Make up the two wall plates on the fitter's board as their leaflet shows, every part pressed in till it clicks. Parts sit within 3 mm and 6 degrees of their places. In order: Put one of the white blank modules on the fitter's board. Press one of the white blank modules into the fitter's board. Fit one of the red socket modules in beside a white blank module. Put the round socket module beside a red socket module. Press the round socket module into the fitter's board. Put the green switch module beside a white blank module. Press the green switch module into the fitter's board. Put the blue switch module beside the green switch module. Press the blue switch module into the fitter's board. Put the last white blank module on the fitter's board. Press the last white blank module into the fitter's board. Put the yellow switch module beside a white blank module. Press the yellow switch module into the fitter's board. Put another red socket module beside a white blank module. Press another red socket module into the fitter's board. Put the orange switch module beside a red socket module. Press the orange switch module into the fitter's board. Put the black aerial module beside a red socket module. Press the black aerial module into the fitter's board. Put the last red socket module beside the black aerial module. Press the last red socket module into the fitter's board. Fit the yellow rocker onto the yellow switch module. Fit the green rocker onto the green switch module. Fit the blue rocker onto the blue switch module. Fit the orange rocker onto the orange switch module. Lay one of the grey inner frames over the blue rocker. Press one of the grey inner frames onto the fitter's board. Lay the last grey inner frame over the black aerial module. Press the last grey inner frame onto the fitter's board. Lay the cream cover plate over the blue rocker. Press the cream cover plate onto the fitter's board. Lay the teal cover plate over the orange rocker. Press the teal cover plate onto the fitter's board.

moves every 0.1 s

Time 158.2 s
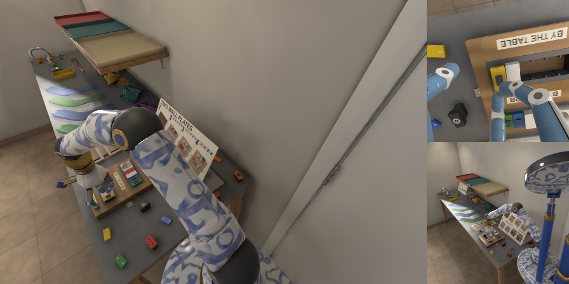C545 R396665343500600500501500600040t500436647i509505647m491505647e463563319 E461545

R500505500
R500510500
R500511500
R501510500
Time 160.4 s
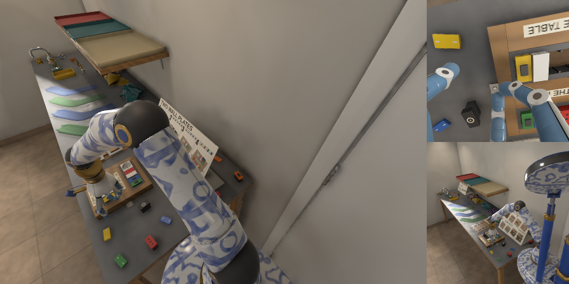C545 R406668337499600500501500600039t500436647i508505647m492505647e468557316 E461545

hold
hold
hold
B500502500
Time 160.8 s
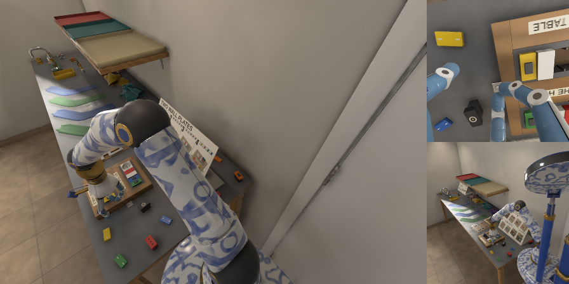C545 R407669337500600500501500600039t500436647i508505647m492505647e469557316 E461545

B499511500
B499523500
B498532500
B498537500
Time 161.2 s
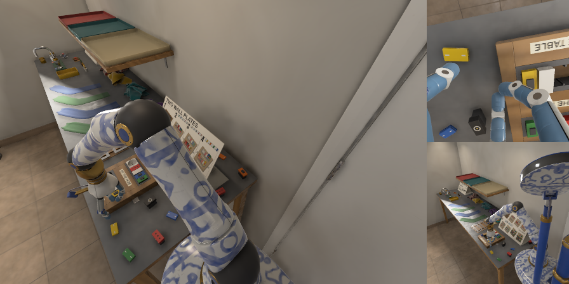C545 R407669337500600500501500600039t500436647i508505647m492505647e469557315 E461545

B498537499
B498533499
B498526500
B499515500
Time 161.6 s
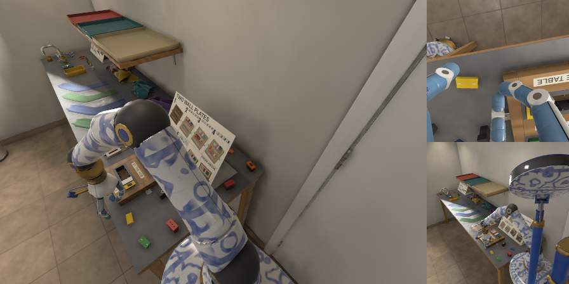C545 R407669337500600500501500600039t500436647i508505647m492505647e469557316 E461545

hold
hold
hold
hold
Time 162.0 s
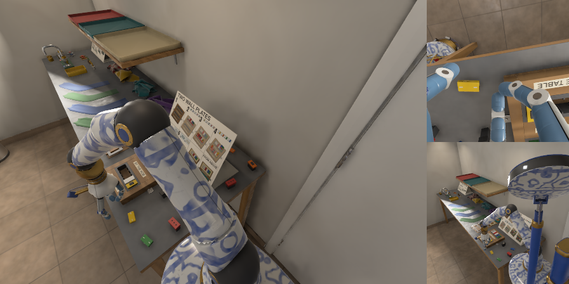C545 R407669337500600500501500600039t500436647i508505647m492505647e469557316 E461545

Rt500526500i508504500m493504500
hold
Rt500524499i507504499m493504499
Rt500514500i508505500m492505500
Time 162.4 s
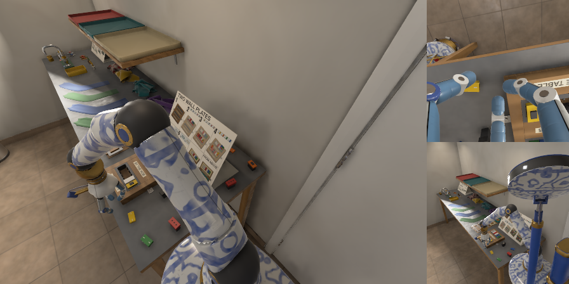C545 R406669337500600500501500600032t500461647i515509646m486508646e469557316 E461545

Rt500508500i509505500m491505500
Ri510506501
hold
Ri504502500
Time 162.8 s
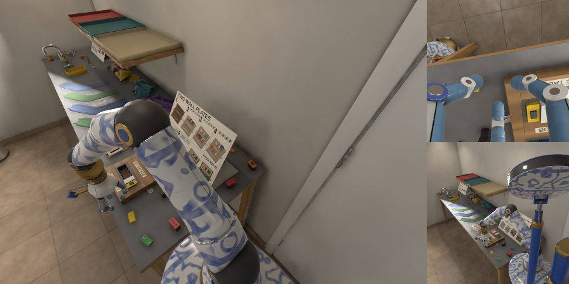C545 R406669337500600500501500600041t500469647i525514647m477513646e468557316 E461545

hold
hold
R513499503501500501500
R527497506501500503500
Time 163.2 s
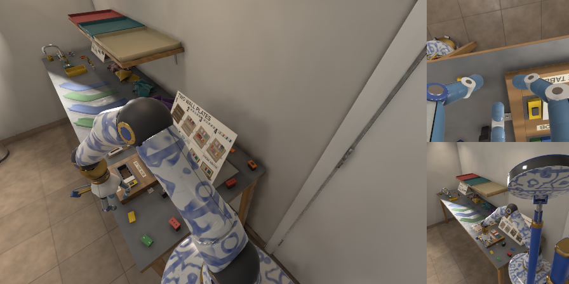C545 R410669338499600501501499600042t500469647i526515646m477514646e470556315 E461545

R539495508502500504500
R547495509502500504500
R552495509502500505500
R554495510503500505500
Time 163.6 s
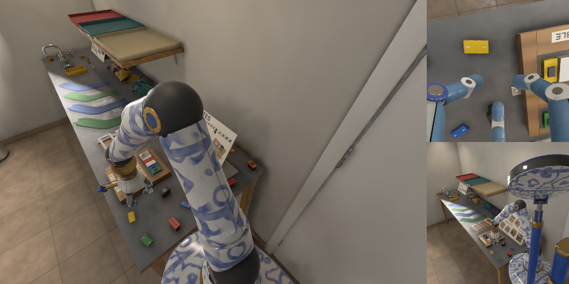C545 R431666342490599504501496600042t500469647i526515646m477514646e484547312 E461545

R554495509503500504500
R553494508503500505500
R554494507503500505500
R554495507503500505500
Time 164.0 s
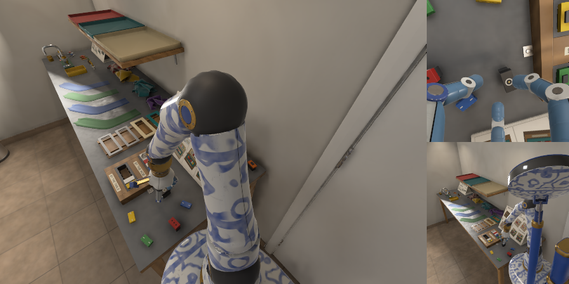C545 R454664345482598510501491600042t500469647i526515646m477514646e501539305 E461545

R554496508502499506500
R555495509502499507500
R556495508502500507500
R556496506502500507500
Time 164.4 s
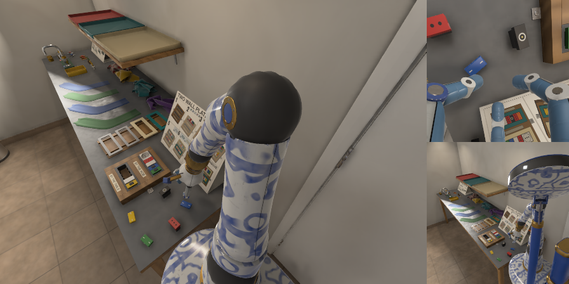C545 R475662348472595512502488599042t500469647i526515646m477514646e516536298 E461545

R556497505502499508500
R557497504502499508500e538503489
R557499503502500507500e540506491
R556501505501500507500
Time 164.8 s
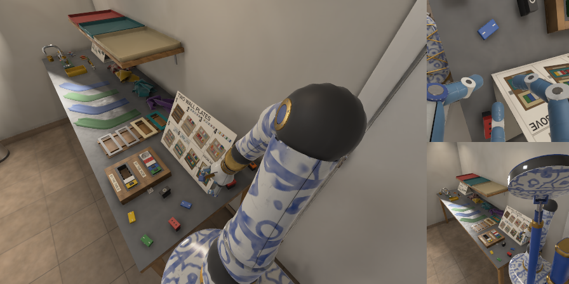C545 R501661350459590516503485599042t500469647i526515646m477514646e532538294 E461545

R555504510499499506500
R554507515496498505500
R547512522492498501500
R538517527490498495500
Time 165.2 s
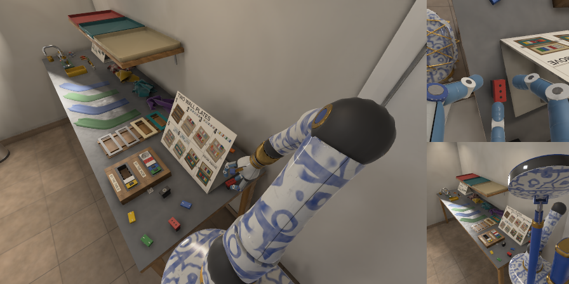C545 R522664358453588507501492600042t500469647i526515646m477513646e549546299 E461545

R518519524490498489500
R501517518492499485500
R493512513494499486500
R492508509497499489500
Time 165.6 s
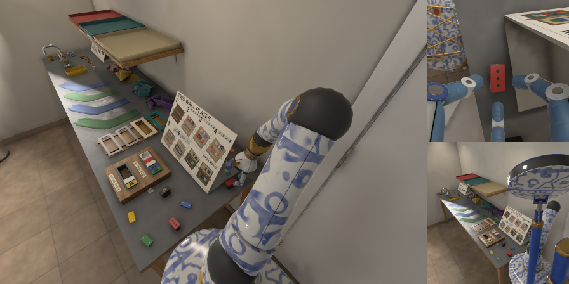C545 R523671365469595496498503600042t500469647i526515646m477514646e545550313 E461545

R495504504499500493500
hold
hold
R500509500
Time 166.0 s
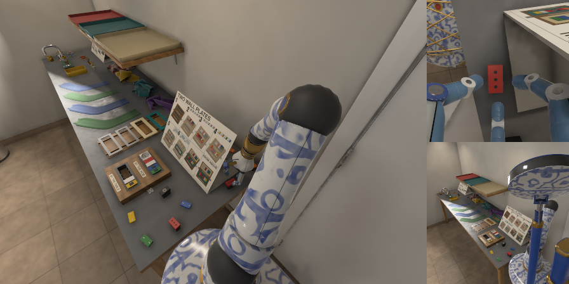C545 R523672365473596496499504600042t500469647i526515646m477514646e541549315 E461545

R499518499
R500517498
R500512499
R500506499
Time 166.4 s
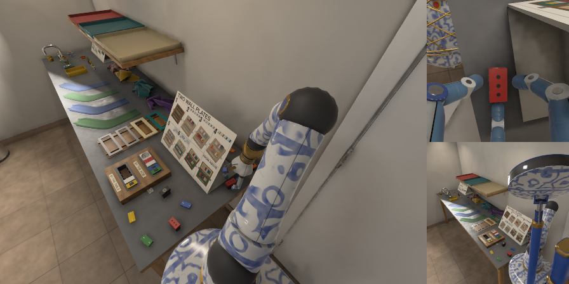C545 R522679365473596496499504600042t500469647i526515646m477514646e543553319 E461545

R500502500
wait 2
Rt500503501i498499501
hold
Rt500503501i498499501
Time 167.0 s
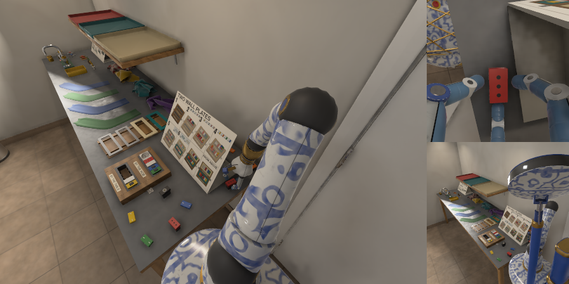C545 R522679365473596496499504600040t500471648i525515647m477514646e543553319 E461545

Rt500505500i498499501
Rt500505500i497499501
Rt500506499i497498500
Rt500506499i496498500
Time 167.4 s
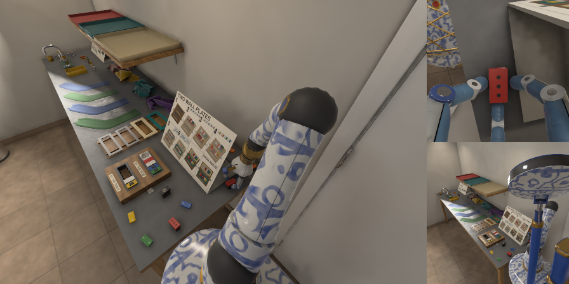C545 R522679365473596496499504600034t500477648i523513648m477514646e543553319 E461545

Rt500506499i496497499
Ri496497499
Rt500503499i496497499
Rt500504499i496497499
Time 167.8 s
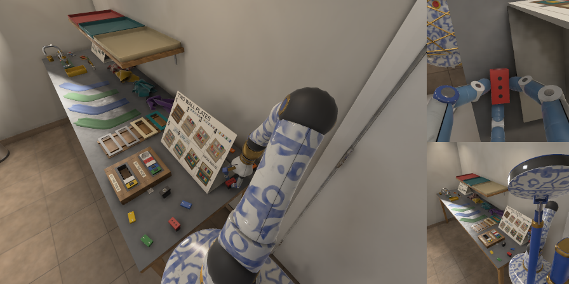C545 R522679365473596496499504600029t500481647i520512648m477514646e543553319 E461545

Rt500505498i495496498
R500498500t500506498
R500492500t500506498i495495498
R500487500i496494498
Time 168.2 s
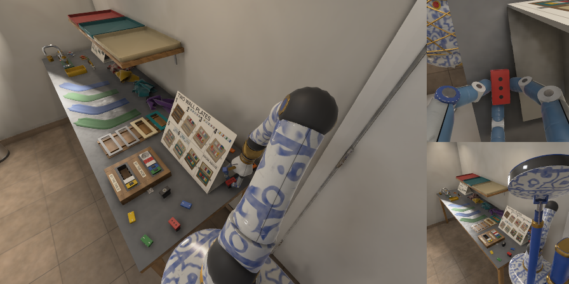C545 R522678365473596496499504600028t500483647i519513648m477514646e543552318 E461545

R500485500
R500487500
R500492500
hold
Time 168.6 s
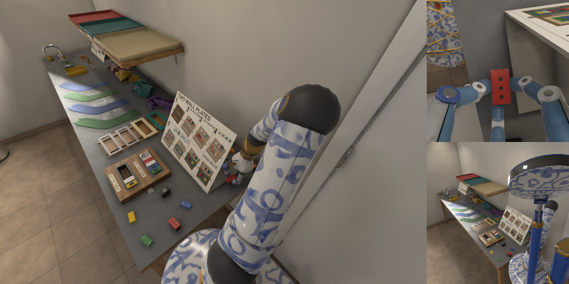C545 R522672365473596496499504600028t500483647i520512648m477514646e541549315 E461545

hold
hold
hold
R500502496500500504500
R500504491500500509500
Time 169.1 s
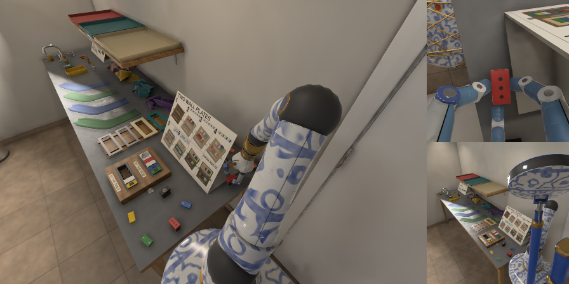C545 R522673364471595496499504600028t500483647i520512648m477514646e543550315 E461545

R500506486500500513500
R497506483500500516500e536515488
R491505479501500518500
R484501478502500518500
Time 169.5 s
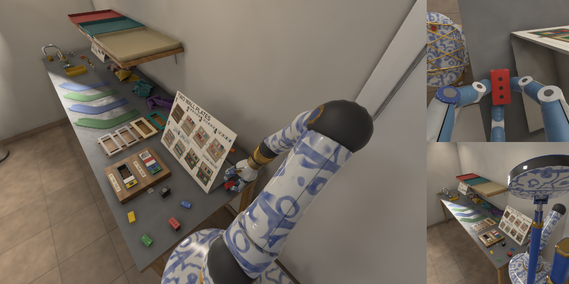C545 R520675357450586497498503600028t500483647i520512648m477514646e556555310 E461545

R473495478503500515500
R462490479503500513500
R456485483503500510500
R453483488503500506500
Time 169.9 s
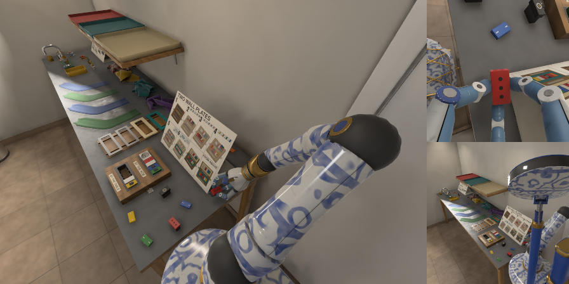C545 R504670348434576500498498600028t500483647i520512648m477514646e562556304 E461545

R452483493503500504500
R451484498503500503500
R451485503502500502500
R450487507
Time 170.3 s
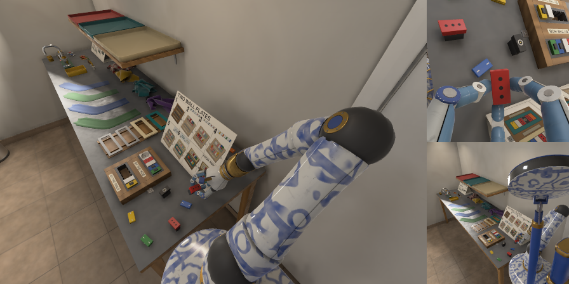C545 R483663347432573503498494600028t500483647i520512648m477514646e557553306 E461545

R450490511501499500500
R449492515501499499500
R449494516500499498500
R449494517500499496500
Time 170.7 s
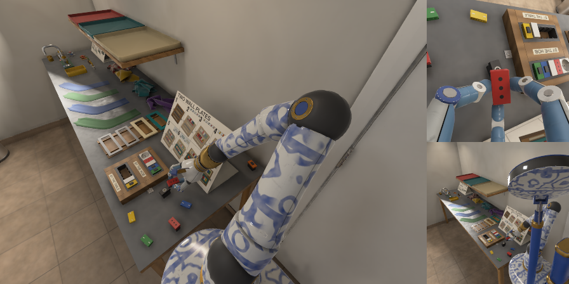C545 R461660352434575502496494600028t500483647i520512648m477514646e545552317 E461545

R449494517499499494500
R449495517499499492500
R449496519500499491500
R450497520500499491500
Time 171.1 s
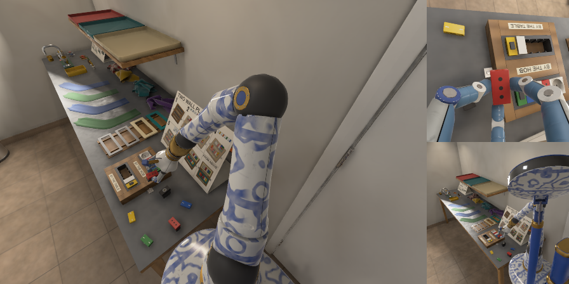C545 R440659360443582499493496600028t500483647i520512648m477514646e519549323 E461545

R452500522499499490500
R453505524499499489500
R454509524499499489500
R455512524499499489500
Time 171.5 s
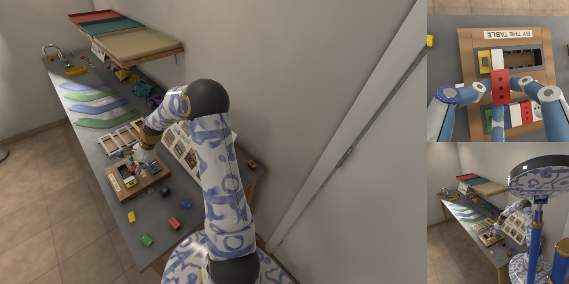C545 R420661370456590495490501600028t500484647i520512648m477514646e494555329 E461545

R457514522499499489500
R460515520499499489500
R468512515499499491500
R477509510500499494500
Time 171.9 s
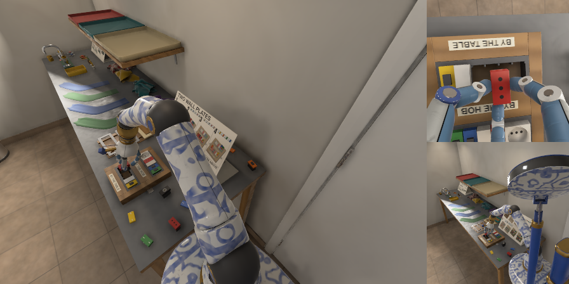C545 R404668378471595491488506599028t500484647i520512648m477514646e474570333 E461545

R488504506
hold
hold
R500500500
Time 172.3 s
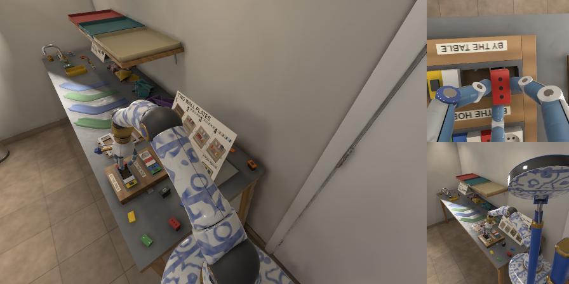C545 R401669380473596491488506599028t500484647i520512648m477514646e470573334 E461545

hold
hold
R500503499501501500500
R499506499501502500500
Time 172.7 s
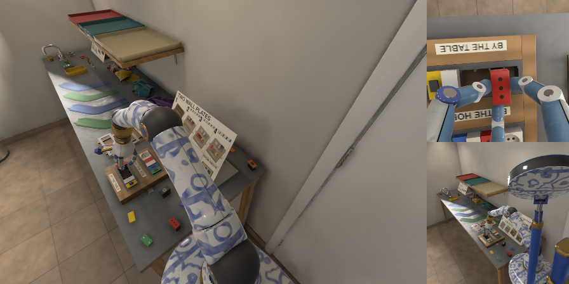C545 R401669380473596492489505599028t500484647i520512648m477514646e470573334 E461545

R499508500
R500508500
R501509500
R500509500
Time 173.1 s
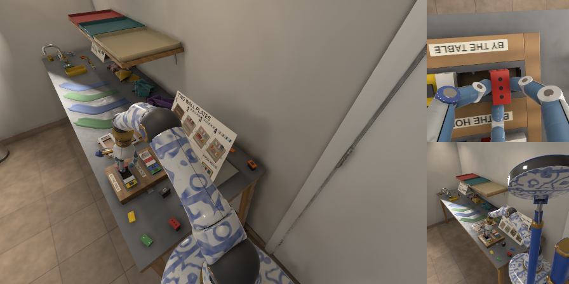C545 R401673380473596493490505599028t500484647i520512648m477514646e469575334 E461545

R500506500
hold
R500502500t500498500i496495498
hold
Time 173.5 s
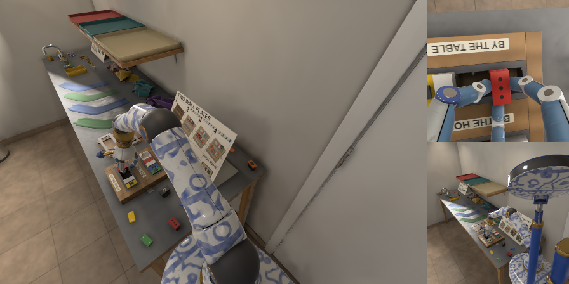C545 R401674380473596493490505599028t500483647i520512648m478513646e469575335 E461545

Rt500497499i503502500m499500501
Rt500497499i502503499m500500501
Rt500497499i501504499
Rt500497499i503503500m500500501
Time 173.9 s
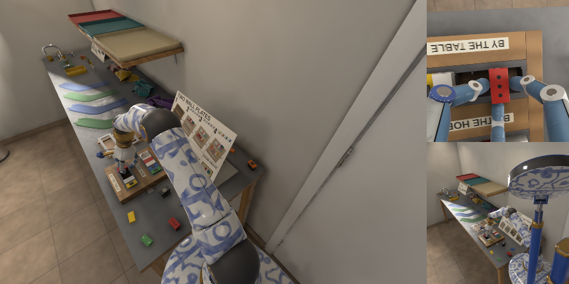C545 R401674380473596493490504599032t500479646i522514647m478513646e469575335 E461545

Rt500495500
Rt500494501m499500501
Rt500494501m498501501
Ri501500501
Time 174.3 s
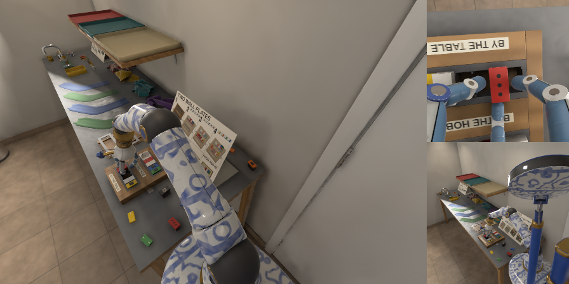C545 R401674380473596493490504599038t500472646i524515648m478512646e469575335 E461545

Rm497501502
hold
Rm496502501
Rm496502502
Rm495502502
R500501500m495503502
R499494499499501500500m494503502
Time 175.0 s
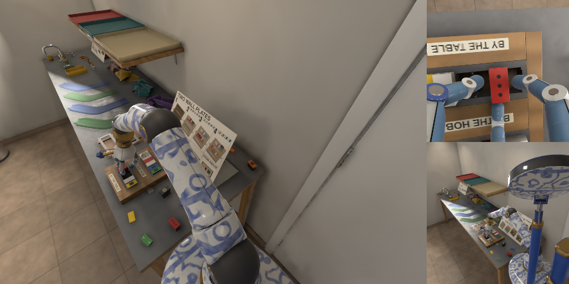C545 R401674380473596493490504599040t500471647i525516649m478513646e469575334 E461545

R499488499499503500500m494503503
R499488499499509498500i500499499m498501501
R499492499499514496500i501500499m503498499
R497495499499516495500i501500499m504498498
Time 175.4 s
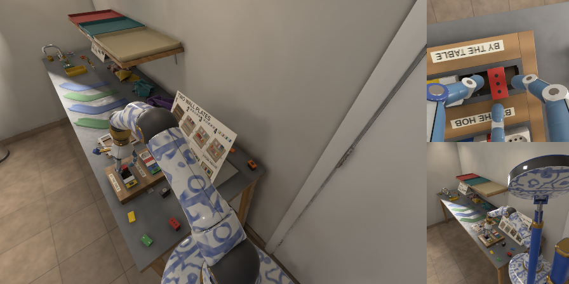C545 R400670379476597495503506600043t500471647i525515648m473515648e468573332 E461545

R497496499499517495500t500499500i501500499m504498498
R497496499499517495500m502499499
R497496498499517495500
R498496498499517495500
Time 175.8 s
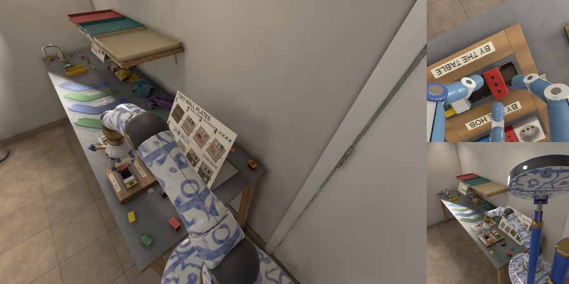C545 R399668379482598499529507596042t500470647i526515647m476513647e463573327 E461545

R498496499499517495500
R497496499499517495500
R497496499499517495500
R497496499499517495500
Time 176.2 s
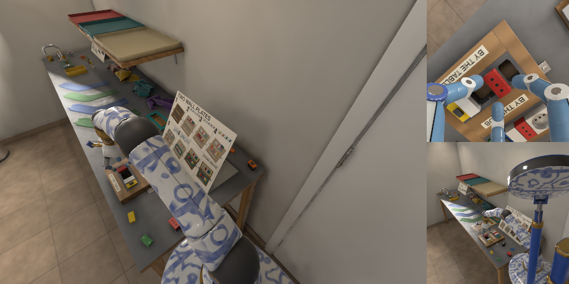C545 R398666379490599501553505585042t500470647i526515647m477513646e458574324 E461545

R498496499499517495500
R498496499499515495500
R498496498499514495500
R498498499499512496500
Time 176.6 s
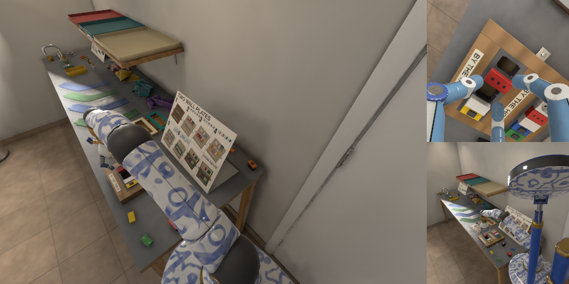C545 R398665378497600501572501569042t500470647i526515647m477513646e454578322 E461545

R499499500499508497500
R500499500500504499500
hold
R500499500500500500500
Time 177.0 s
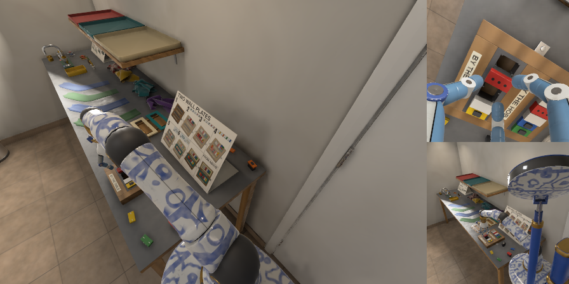C545 R397664378499600501577500563042t500470647i526515647m477513646e453579322 E461545

R500500500
Rt500487500i491495500m509495500
Rt500474502i493496502m507496502
Rt500474501i493496501m507496501
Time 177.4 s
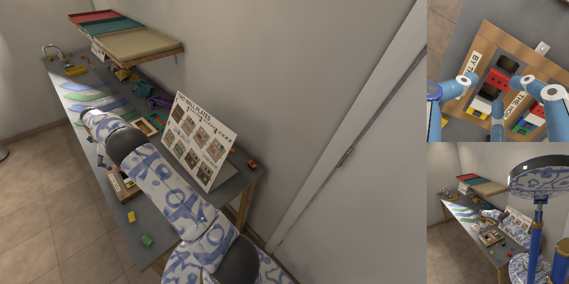C545 R397664378500600500577500563042t500457648i521512648m482511647e453579322 E461545

Rt500479499i492495500m508495500
Ri490494498m509495498
Ri491495499m507496499
Ri494497499
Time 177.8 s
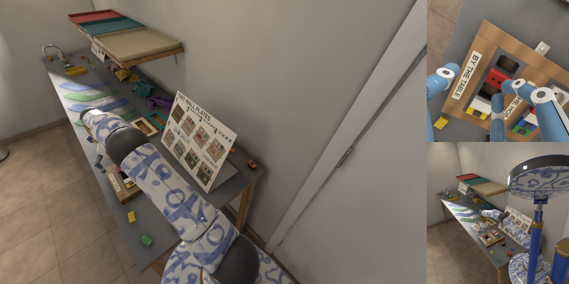C545 R397664378500600500577500564042t500437647i511506647m490506647e453579322 E461545

hold
hold
hold
R500505500
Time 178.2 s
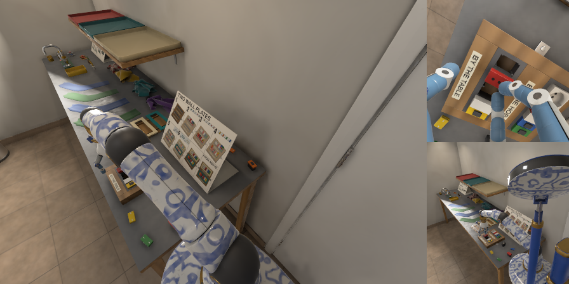C545 R397665378500600500577500564039t500437647i509505647m492505647e453579322 E461545

R500510500
R500511500
R500510500
R500509500
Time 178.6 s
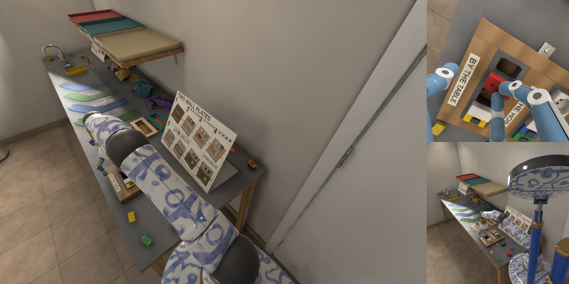C545 R397669378500600500577500564039t500437647i508505647m492505647e452581323 E461545

R500507500
R499507500i501500500
R499508499m499501500
R499509499
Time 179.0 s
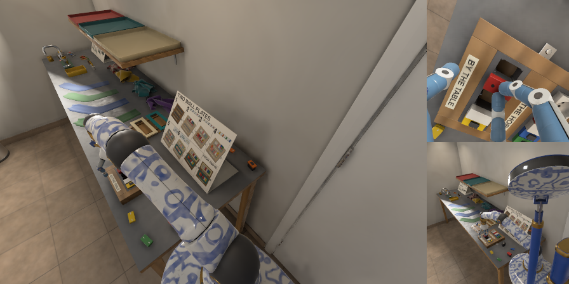C545 R397671379500600501577500564039t500437647i509505646m492505646e451582323 E461545

R499511499i501499501m497501501
R499512499
R499510498i501497502m496500502
R499509498
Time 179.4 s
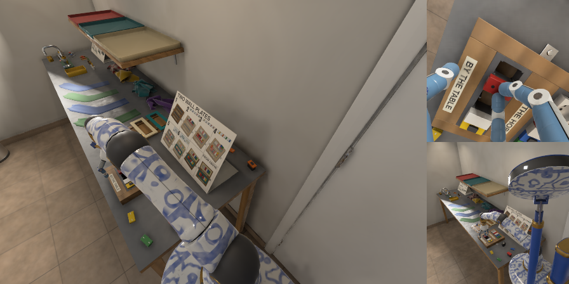C545 R397672379499600501577500563039t500437647i507505646m491505646e451583323 E461545

hold
Ri501500500m500499501
hold
R499508497m501499502
R499500498
R499492498m499498502
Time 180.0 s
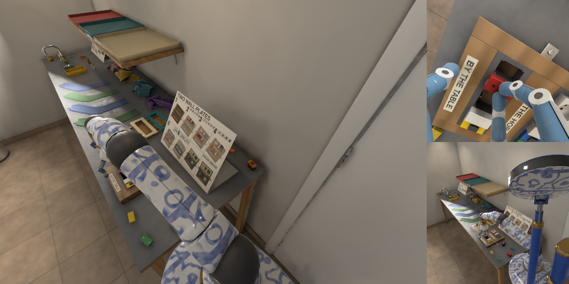C545 R397672378500600501577500564039t500437647i509506646m493506647e451583323 E461545

R499486499i500499500m497497502
R500483500m498499500
R500490500m500501499
hold
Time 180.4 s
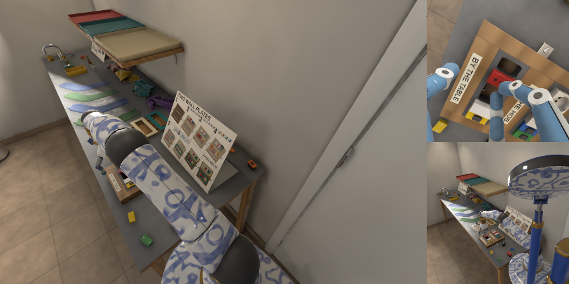C545 R397667378500600500577500564039t500437647i509505646m491503648e452580322 E461545

hold
Rt500515500m493505499
Rt500522500
Rm493504499
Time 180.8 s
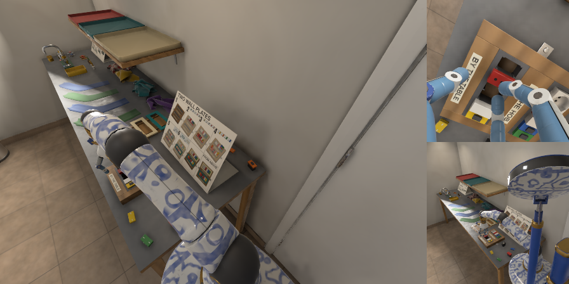C545 R397667378500600500577500564032t500453647i509505646m486508646e452580322 E461545

Rm492504499
Rm491505500
Rm490506500
Rm489507501
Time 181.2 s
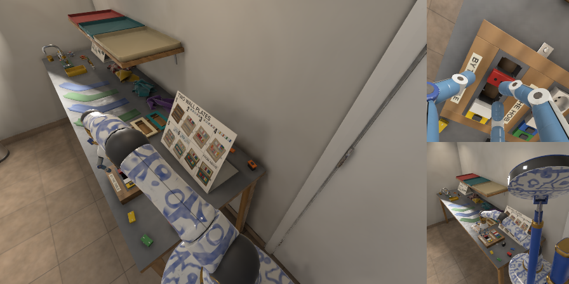C545 R397667378500600500577500564036t500458647i509505646m477513646e452580322 E461545

Rm489507501
Rm489506501
hold
hold
